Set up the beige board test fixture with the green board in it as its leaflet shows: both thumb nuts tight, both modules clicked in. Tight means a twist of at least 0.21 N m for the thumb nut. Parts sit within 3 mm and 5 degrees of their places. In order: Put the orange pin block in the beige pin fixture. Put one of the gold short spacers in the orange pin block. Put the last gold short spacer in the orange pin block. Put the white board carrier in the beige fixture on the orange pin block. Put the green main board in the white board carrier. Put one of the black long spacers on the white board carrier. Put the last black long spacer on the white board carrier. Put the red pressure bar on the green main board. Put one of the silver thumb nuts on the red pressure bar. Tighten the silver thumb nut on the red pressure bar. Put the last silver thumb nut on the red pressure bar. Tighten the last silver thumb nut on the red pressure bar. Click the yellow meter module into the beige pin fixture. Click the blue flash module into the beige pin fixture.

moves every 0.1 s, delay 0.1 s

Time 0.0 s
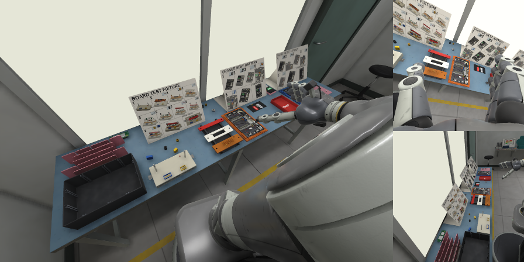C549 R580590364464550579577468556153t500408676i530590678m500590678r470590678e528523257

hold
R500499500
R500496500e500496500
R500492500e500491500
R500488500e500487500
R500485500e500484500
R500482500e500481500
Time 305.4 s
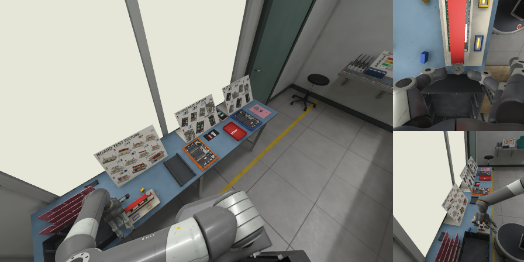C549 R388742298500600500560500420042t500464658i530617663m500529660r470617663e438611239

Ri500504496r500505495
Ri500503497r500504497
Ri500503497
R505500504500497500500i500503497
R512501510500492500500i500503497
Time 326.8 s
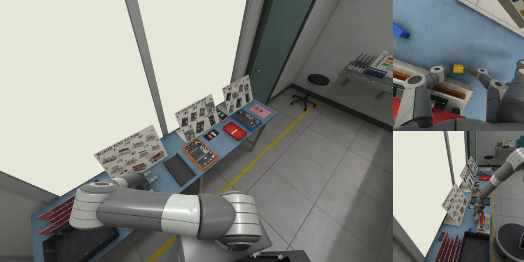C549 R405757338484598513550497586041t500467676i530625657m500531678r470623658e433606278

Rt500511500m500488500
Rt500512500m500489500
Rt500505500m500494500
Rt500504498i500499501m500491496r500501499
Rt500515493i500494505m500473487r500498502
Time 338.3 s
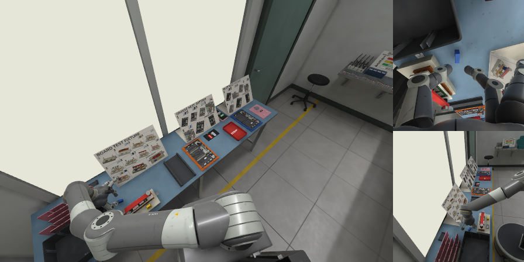C549 R370745319520597517464491593027t500474676i530624657m500524678r470625657e433634264

hold
R500511501500498500500
R501521501499496500500
R502522502499497500500
R501517501500498501500
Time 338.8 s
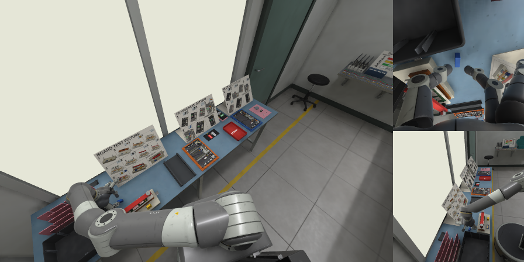C549 R370751319520597517461492592027t500474676i530624657m500524678r470625657e433637266

R500514500
R500512499
R500507500
hold
hold
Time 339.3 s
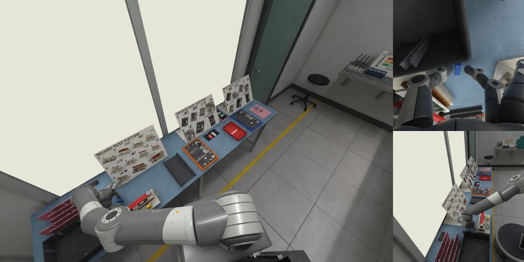C549 R370757320519597517459492591027t500474676i530624657m500524678r470625657e434642268

hold
hold
R500500501
R500500501
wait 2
R500500500t500505500m500496500
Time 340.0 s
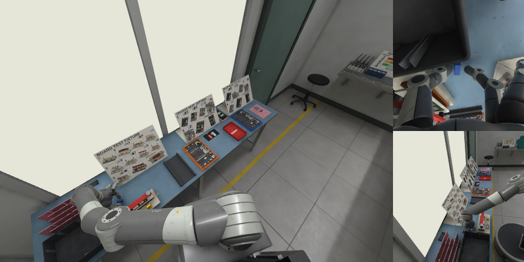C549 R370757320519597517459492591027t500474676i530624657m500524678r470625657e434642269

R500501500
Rt500505500m500495500
Rt500505500m500496500
Rt500505500m500496500
Rt500505500m500495500
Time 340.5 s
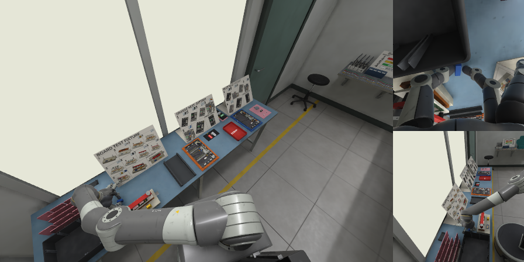C549 R370757320519597517459492591015t500480676i530624657m500518678r470625657e434642269

Rt500505500m500495500
Rt500505498i500499501m500492497r500499501
Rt500516493i500494505m500476488r500494505
Rt500526486i500493506m500461477r500493506
Rt500529484i500492506m500458474r500492506
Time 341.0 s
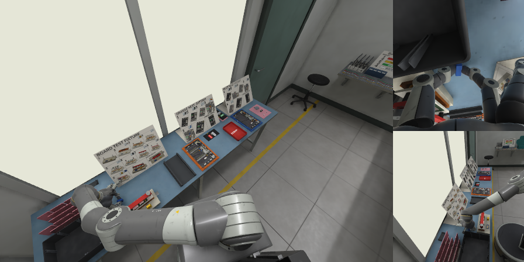C549 R370757320519597517459492591008t500483676i530621660m500515677r470621660e434642269

Ri500492506r500492506
R500498500i500492506r500492506
R501489501500498500500i500492505r500492505
R503479501499494500500i500492505r500492505e496479485
R506473501497486501500i500492505r500492505e496468478
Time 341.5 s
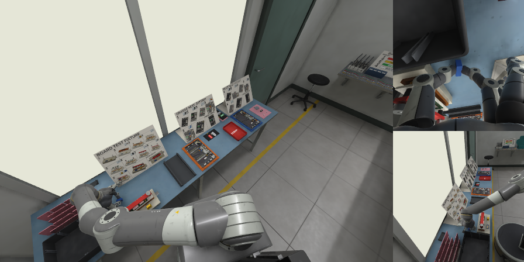C549 R370754320518597517457492590007t500484675i530609669m500514677r470609669e434640268

R511471502496478501500i500492505r500492505e497459476
R516473502497474501500i500492504r500492504
R520476501498472501500
R524478499499472501500i500496502r500495502
R528478496500472500500i500496502r500496502
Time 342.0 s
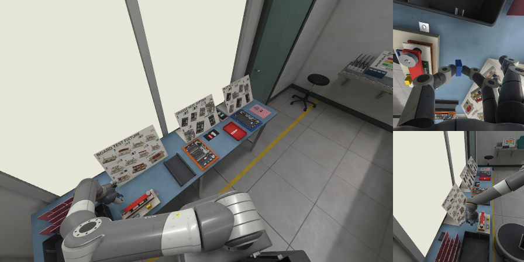C549 R378740321507598517422494562007t500484675i530598675m500514677r470598675e433617256

R532480493501471500500
R533482491502471501500e512449496
R534484490502472501500e513452503
R534486490503473500500e514453513
R531490491504475499500
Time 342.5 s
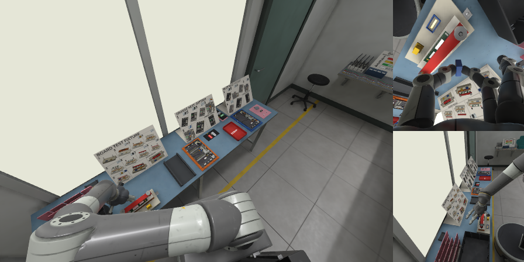C549 R395730317493598521401491510007t500484675i530595677m500514677r470594676e439587254

R526495492503478499500
R517503494502485500500
R509509497501493500500
R504508498501497499500
R501502499500499499500
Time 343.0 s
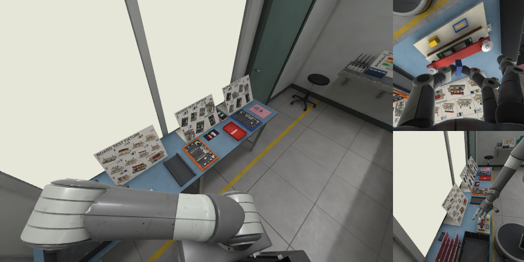C549 R406730313487597522402491480007t500484675i530594677m500514677r470594677e443573267

hold
R501500501
hold
hold
hold
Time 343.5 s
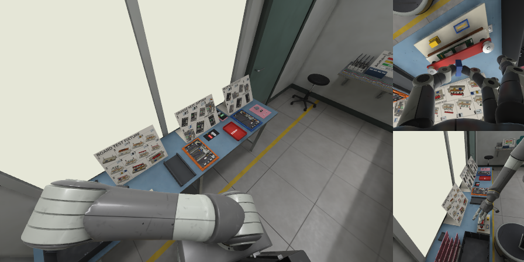C549 R406730313487597522402492480007t500484675i530594677m500514677r470594677e443574267

hold
hold
hold
R502504499497501501500
R503508499494501501500
R502508501495501501500
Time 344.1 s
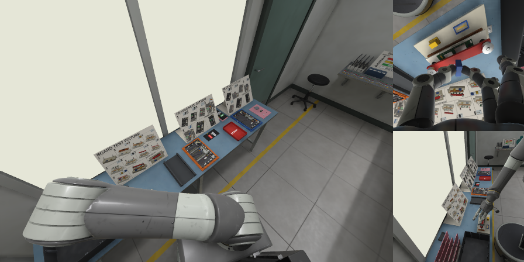C549 R406731313487597520402491481007t500484675i530594677m500514677r470594677e443573271

R501507501496500501500
R501507499
R500507500
R500504500499501500500
hold
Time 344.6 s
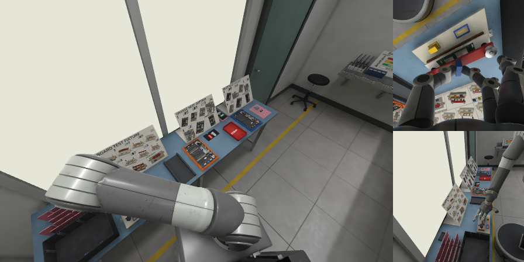C549 R406735313486598515402489481007t500484675i530594677m500514677r470594677e442575281

hold
hold
hold
R500500500t500515494m500477490
Rt500499500m500499500
Rt500498500m500501500
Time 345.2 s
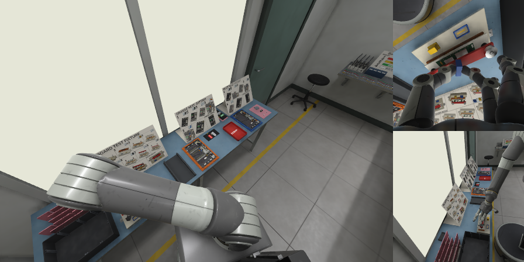C549 R407736313486598514402489482008t500484675i530594677m500515677r470594677e443575281

Rt500498500m500502500
Rt500497499m500503499
Rt500494500i500509496m500506500r500509496
Rt500493500i500517491m500506500r500517491
Ri500522486r500517490
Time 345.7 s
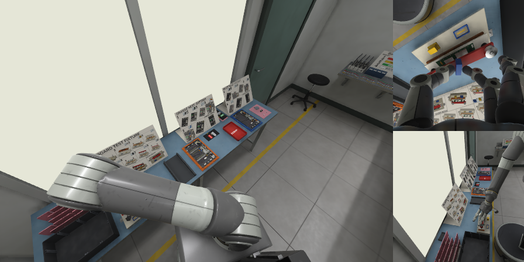C549 R406736313486598514402489482019t500478675i530599675m500521677r470599674e442575281

Ri500519487r500516490
Ri500513490r500514489
Ri500507494m500501501r500511491
Rt500500501i500504497
hold
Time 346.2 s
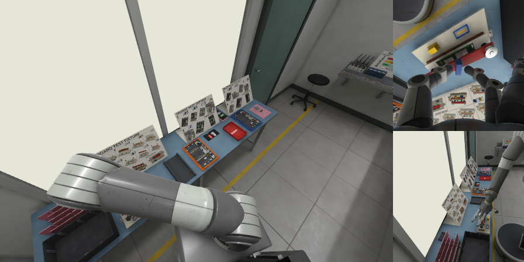C549 R406736313486598514402489482027t500474675i530622659m500524678r470622659e442575281

Rr500502499
Ri500501499
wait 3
Re499501495
Re498502491
Re498503490
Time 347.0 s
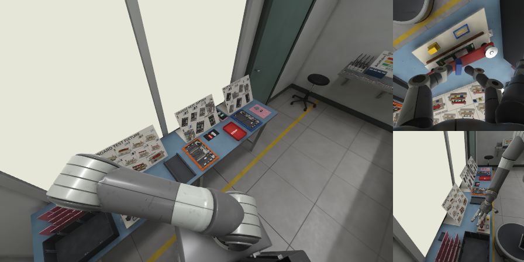C549 R406736313486598514402489482027t500474676i530625657m500524678r470625657e442575280

Re498503489
R501501500e497504486
Re497505482
Re496507477
Re496509473
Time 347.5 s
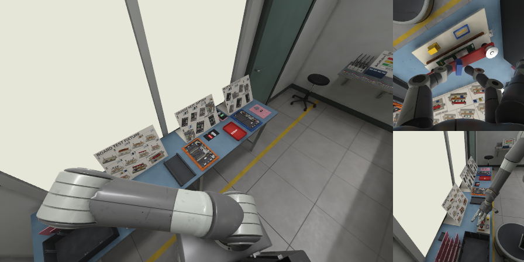C549 R407736313486598514402489482027t500474676i530625657m500524678r470625657e441577273

Re497511470
Re497514467
Re498517466
Re499519466
Re500522465
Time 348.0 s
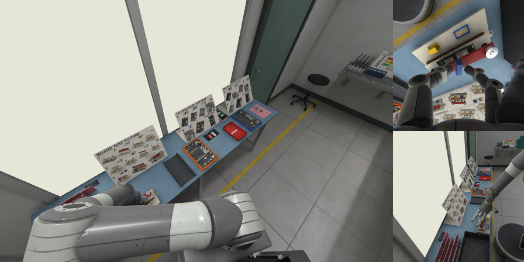C549 R407736313486598514402489482027t500474676i530625657m500524678r470625657e439584256

Re501524465
Re502526467
Re504527467
Re505531469
Re506533470
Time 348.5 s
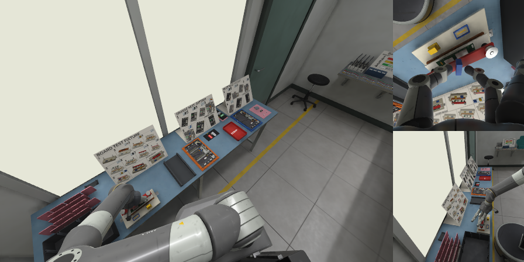C549 R407736313486598514402489482027t500474676i530625657m500524678r470625657e440598238

Re507533474
R500500500e505521484
Re502508494
hold
hold
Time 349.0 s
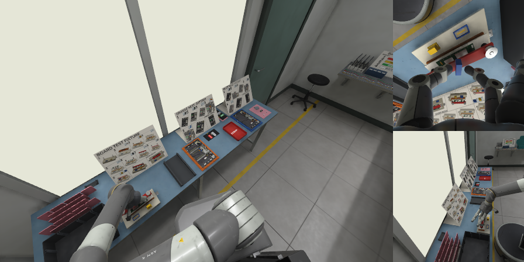C549 R406736313486598514402489482027t500474676i530625657m500524678r470625657e443611227

hold
R501489500499503501500t500497500m500503500e499483505
R501479500498507503500t500496500e499465512
R501479500496514505500t500494500m500505500e499458519
R501483501494521507500t500497500m500502500e499458525
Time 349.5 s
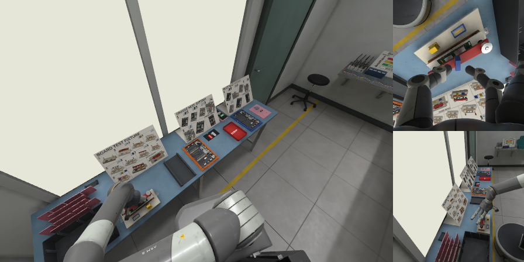C549 R407730313484598513402485491032t500471676i530625657m500527678r470625657e443603229

R501488501492525508500t500495500m500505500e498461530
R502493500491526508500t500497500m500503500e499473525
R502496500491526508500t500495500m500504500
R502496500490526508500t500497500
R500493502489525508500t500495499m500505499
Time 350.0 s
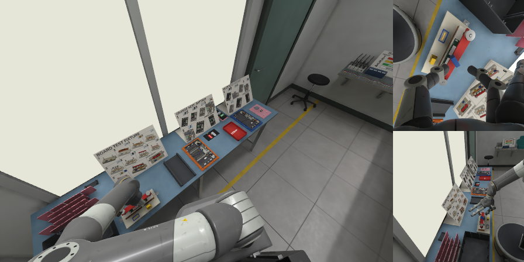C549 R407725313474596508413473541044t500466676i530625657m500532679r470625657e442586241

R500491503488524508500
R499490503487524506500m500503500
R500490502486525505500t500499500
R500491501486525504500
R500494500486525503500
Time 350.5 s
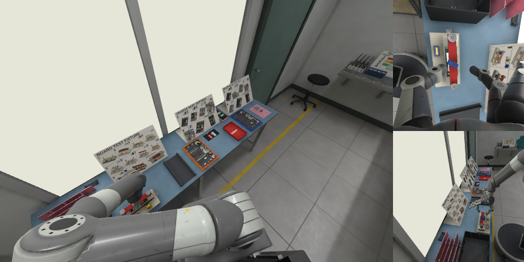C549 R407720314464593500447480583052t500462676i530625657m500537678r470625657e443579251

R500498500487523503500e499497512
R501504500489520503500
R500510499493514502500
R500513500496507501500
R500509500499503500500
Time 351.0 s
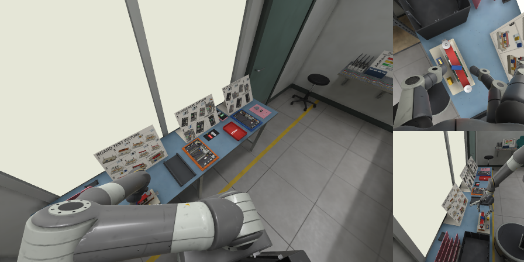C549 R407722313460591496482496598052t500462676i530625657m500537678r470625657e442578258

hold
R501500499
hold
hold
hold
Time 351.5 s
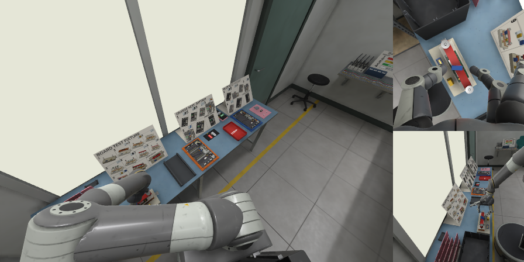C549 R407723313459591497483496599052t500462676i530625657m500537678r470625657e441580258

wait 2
R501511500499500500500
R501521500
R500521500
R501516500
R501514500500501501500
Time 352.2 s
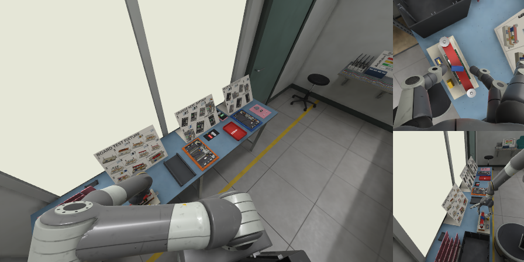C549 R407730313460591496483497599052t500462676i530625657m500537678r470625657e438586259

R501512500
R500507500
R500502500
hold
hold
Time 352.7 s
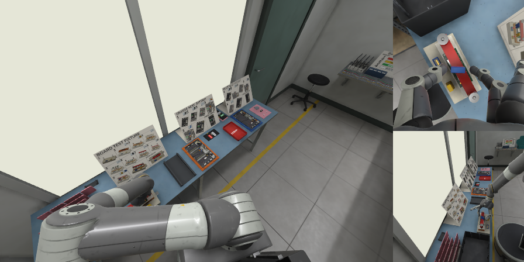C549 R407735313459591496484497599052t500462676i530625657m500537678r470625657e437591259

hold
R501501500t500504500m500495500
Rt500512500m500488500
Rm500488500
R501500500t500512500m500489500
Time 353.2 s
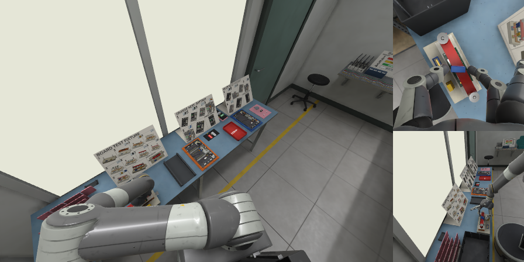C549 R407736313459591496484497599038t500468676i530625657m500529678r470625657e436592259

Rt500507498i500498502m500489496r500498502
Rt500517494i500493506m500472489r500495504
Rt500527488i500493506m500458478r500493506
Rt500529487i500492506m500456477r500492506
Rt500530487i500492506m500455476r500492506
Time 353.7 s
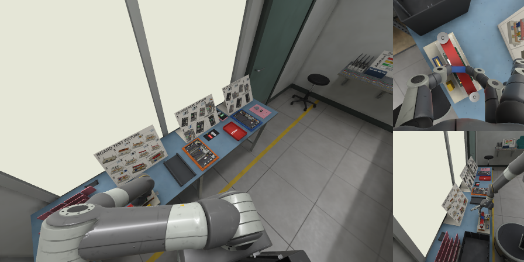C549 R407736313459591496484497599027t500474675i530619662m500524678r470619662e436592259

Ri500492506r500492506
Ri500492505r500492505
Ri500492505r500492505
R500498500i500492505r500492505
R500491500500501500500i500492505r500492505
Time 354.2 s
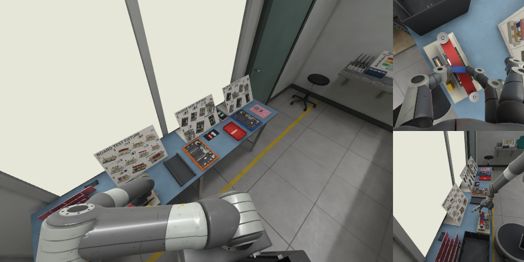C549 R407736313459591496484497599027t500474675i530607670m500524678r470607670e436592259

R500483500500502501500i500492504r500492504
R500479500500507503500
R501480500500512505500
R501482501499514506500i500497501r500496501
R501485503498513507500
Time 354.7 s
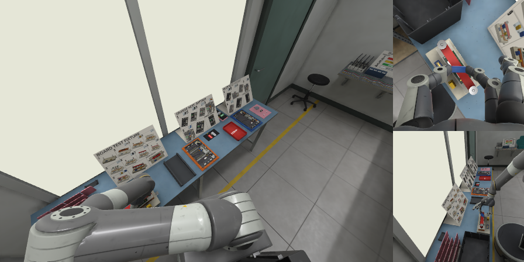C549 R407726313454589502497497600027t500474675i530597675m500524678r470597675e439584256

R502488504498510506500
R502491502499507504500
R500495500
R500499500500501501500
hold
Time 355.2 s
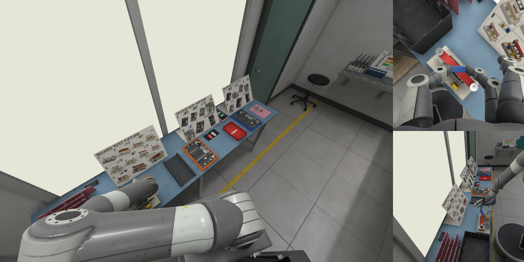C549 R408721315448585507512500599027t500474675i530595676m500524678r470594676e441581254

hold
B499500501
B491500511
B480500527
R501496497 B472499541
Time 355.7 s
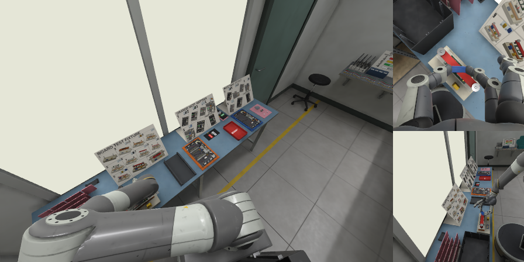C549 R408722314448585506512500599027t500474675i530595676m500524678r470594676e441581255

R500496495 B473499541
R500499499 B484499526
hold
R500504506
hold
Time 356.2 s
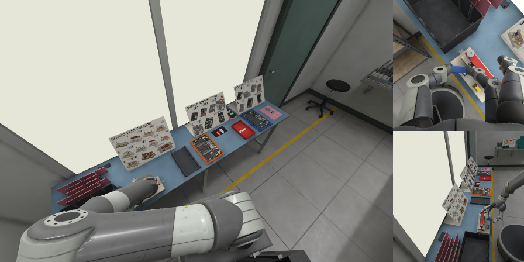C549 R408721314447585507512499599027t500474675i530595676m500524678r470594676e442580253

R501500498
hold
hold
hold
hold
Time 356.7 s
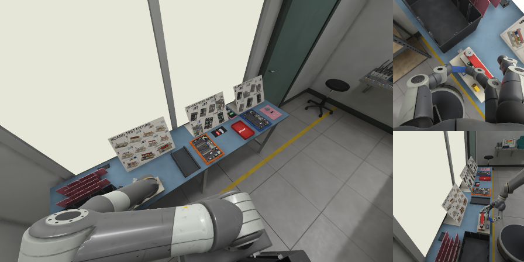C549 R408721314447585507512500599027t500474675i530595676m500524678r470594676e441581254

R502502500499505499500
R504507501498511497500
R505514501497516495500
R506519502497520494500
R504521504497524495500
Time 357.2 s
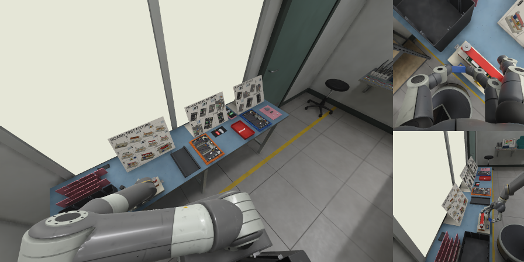C549 R410726315454588513531502595027t500474675i530595676m500524678r470594676e441581254

R500520505497526496500
R498518504498527496500
R497515503500525496500
R497514503502522496500e498512489
R497515503503519496500e497517486
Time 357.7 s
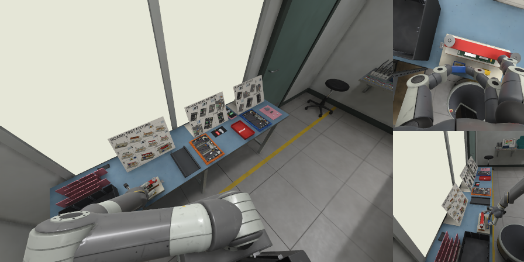C549 R410736318471591528572501569027t500474675i530595676m500524678r470594676e440585254

R497516501503513497500e496519488
R498516501502508499500e496519491
R499510501e498513494
Re500503496
hold
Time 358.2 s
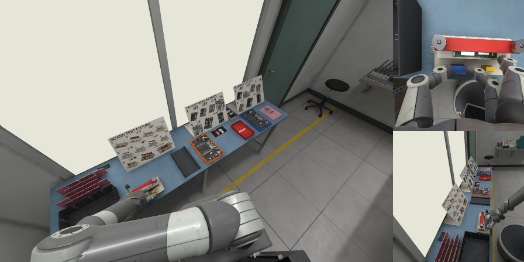C549 R409744319480591536584497555027t500474675i530595676m500524678r470594676e438593249

hold
hold
R500504500
R499508499
R498508499
R499507499e499509496
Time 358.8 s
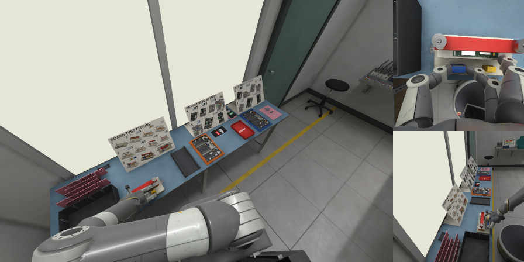C549 R408745319480591536583497555027t500474675i530595676m500524678r470594676e437596249

R500505499e499507496
Re500502498
hold
hold
hold
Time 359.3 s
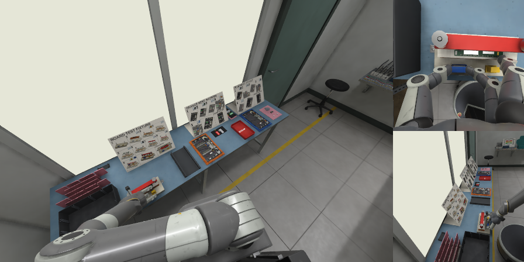C549 R408747318480591536583497555027t500474675i530595676m500524678r470594676e437598248

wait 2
R501501501
R501502501
R500503500
R500504500
R501505500
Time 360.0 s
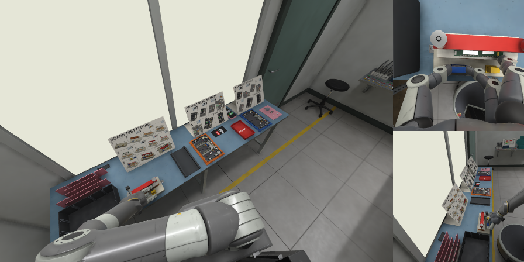C549 R408748319480591536583497555027t500474675i530595676m500524678r470594676e437599248

R501506500
R500507500
R500508500
R500509500
R500510500
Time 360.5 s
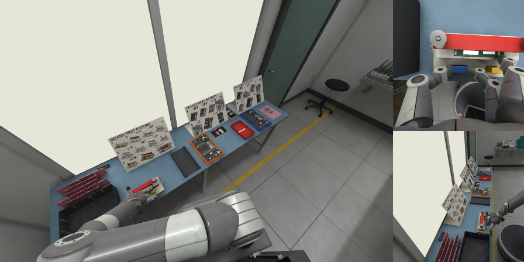C549 R408749319479591536584498555027t500476674i530595676m500525678r470594676e436600247

hold
hold
hold
hold
hold
R501507500500499497500
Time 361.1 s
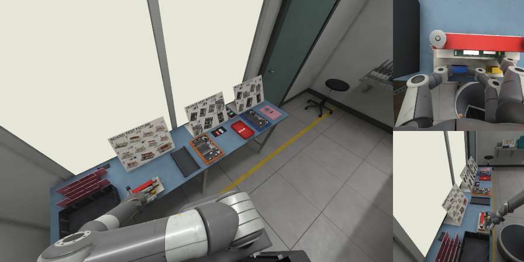C549 R407749319479591536584498555027t500477673i530595676m500526678r470594676e436600247

R501506499
R501506500500499497500
hold
hold
hold
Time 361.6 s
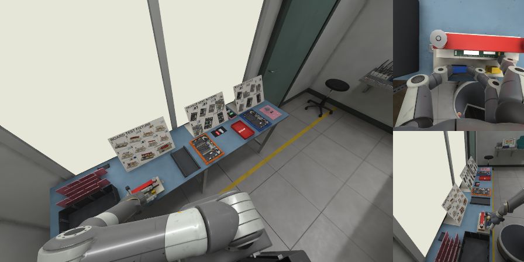C549 R408749319481592535583496555027t500477673i530595676m500526678r470594676e436599250

hold
R501505500
R501504500
R501503500
R502502500
R502502500
hold
